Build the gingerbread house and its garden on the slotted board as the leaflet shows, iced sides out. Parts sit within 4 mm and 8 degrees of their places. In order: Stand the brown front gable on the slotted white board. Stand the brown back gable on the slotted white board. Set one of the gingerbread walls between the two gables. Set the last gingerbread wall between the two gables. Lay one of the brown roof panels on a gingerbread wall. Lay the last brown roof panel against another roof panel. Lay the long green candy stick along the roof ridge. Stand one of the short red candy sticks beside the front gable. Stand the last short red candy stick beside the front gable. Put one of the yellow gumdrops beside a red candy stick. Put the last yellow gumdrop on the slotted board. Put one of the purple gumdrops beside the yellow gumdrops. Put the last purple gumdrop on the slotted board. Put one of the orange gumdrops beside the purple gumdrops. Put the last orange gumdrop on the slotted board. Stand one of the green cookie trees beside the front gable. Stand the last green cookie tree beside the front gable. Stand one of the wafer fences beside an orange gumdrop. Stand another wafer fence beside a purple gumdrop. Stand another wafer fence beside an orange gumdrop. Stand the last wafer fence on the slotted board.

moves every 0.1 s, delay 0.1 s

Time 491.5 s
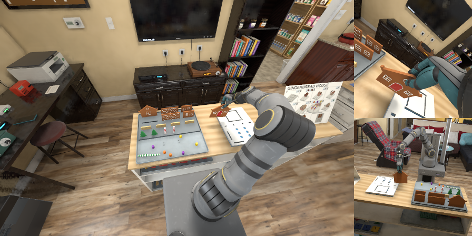C550 R578633388485599507494492599002t513530605i521544606m505545605e565560291

R580523503506502501500t504516494
R572524502
R557521502
R542516501
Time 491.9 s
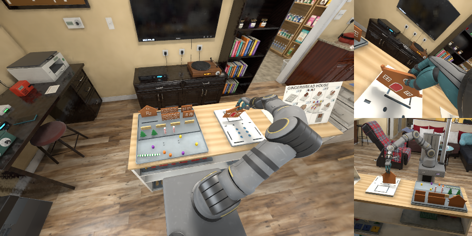C550 R604639390484597516497483599002t513530605i521544606m505545605e579572293

R525509501
R512505500
hold
R501500500
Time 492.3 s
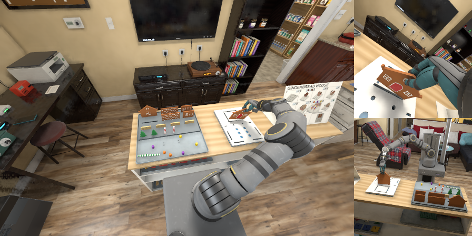C550 R615643390484597516497483599002t514530605i521544606m505545605e583579296

hold
hold
Rt502515494i497492497m499494497
hold
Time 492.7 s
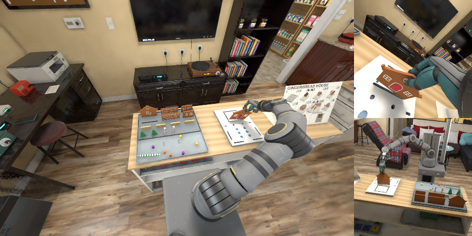C550 R615644390484597516497483598002t514530605i521544606m505545605e584580296

R498499501
hold
R498499501
hold
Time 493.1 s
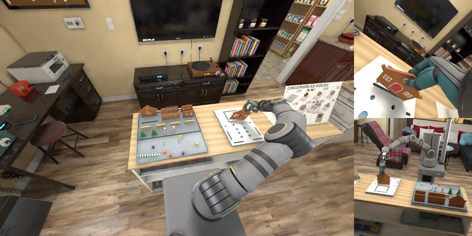C550 R615644390484597516497483598002t513530604i521544606m505545605e583580296

hold
R499502501501496501500
R499504501502493501500
R499506502503491501500
R500506501503491501500
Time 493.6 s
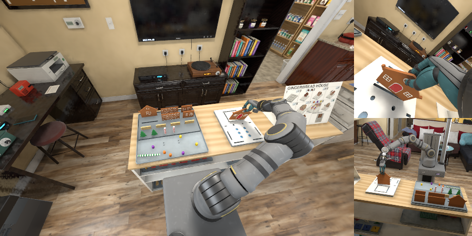C550 R615644390483597516494482598002t513530604i521544606m505545605e584581296

R499507501
R499508500
R498507499t501515495i497491497
R497505497
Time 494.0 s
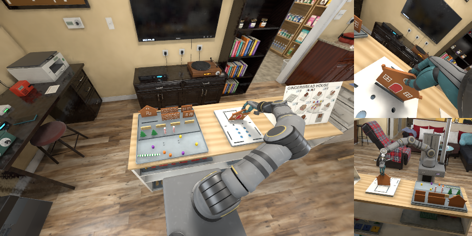C550 R614646391481597518487480597002t513530604i521544606m505545605e586585297

R496503496
R496502496499500500500
R497502503495499500500
R499501509491499499500
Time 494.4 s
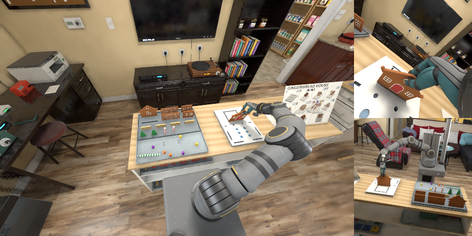C550 R614648390481597518486480597002t512530605i521544606m505545605e586584296

R501501511491499498500
R502501510493499498500
R504501507495499498500
R505502506496500497500
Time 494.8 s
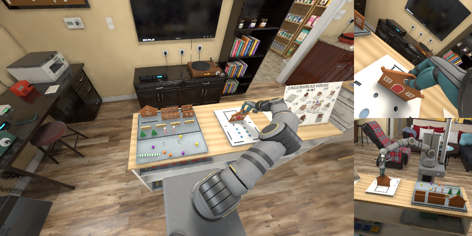C549 R613646391482598509484488598002t513530605i521544606m505545605e585585300

R502503504498500496500
R499505502499500494500
R496506500501500493500m500495498
R494507499501500493500
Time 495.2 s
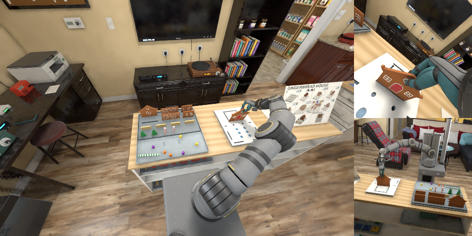C549 R614645396485599506484491598002t513530605i521544606m505545605e583585306

R495507499501500494500
R496507499
hold
hold
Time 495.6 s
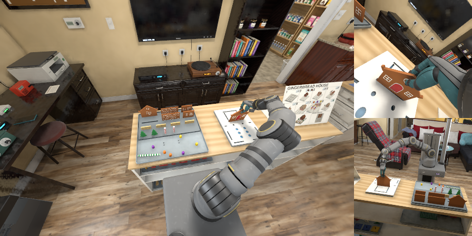C550 R613649393492599508484491598002t513530605i521544606m505545605e582583302

hold
hold
hold
R499492500
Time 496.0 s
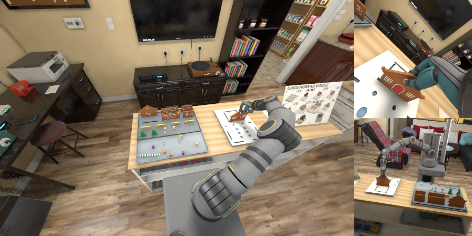C550 R612650393492599507484491598002t513530605i521544606m505545605e582583302

R499484500501500501500
R502482498503501508500
R506486495505501514500
R508493494507501518500
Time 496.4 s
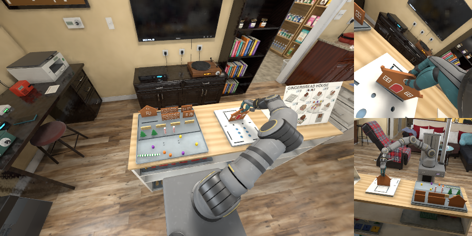C549 R611644392488599509483489598002t513530605i521544606m505545605e582580300

R508496494507500518500
R506498496505500513500
hold
hold
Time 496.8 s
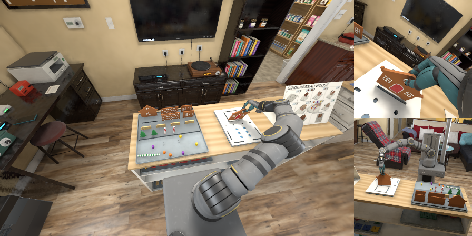C550 R614645391472595515488481597002t513530605i521544606m505545605e586588299

hold
Rt501515495
hold
hold
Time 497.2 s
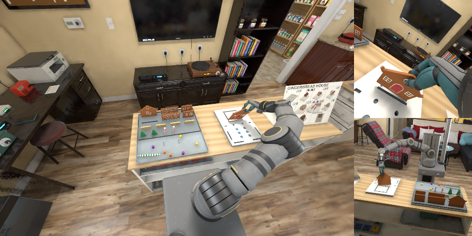C550 R614645391470594516488480597002t512530605i520544606m505545605e587589299

R500501500499503497500
R500503501498505494500
R500506501498505494500
R500508500
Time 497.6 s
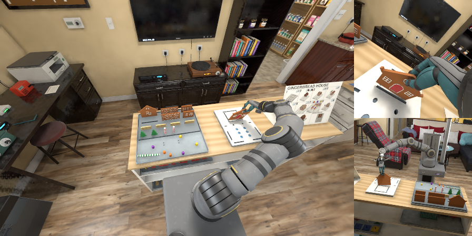C550 R614645391474595516490481598002t512530605i520543606m505545605e586587298

R499507499
R498505497
R496503496
R496502496
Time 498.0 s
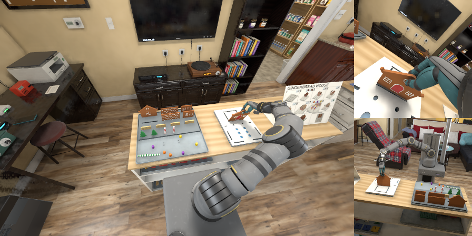C550 R614647391477596515492482598002t512530605i520543606m505545605e586586298

R497502502495499499500
R499501509491499498500
R501501511490499498500
R502501510493499498500
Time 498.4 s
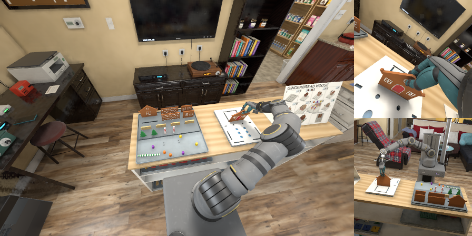C550 R614648392478597509491489599002t512530605i520543606m505545605e584587301

R504501507495499498500
R504502506497500497500
R502503504498500496500
R498505502499500494500
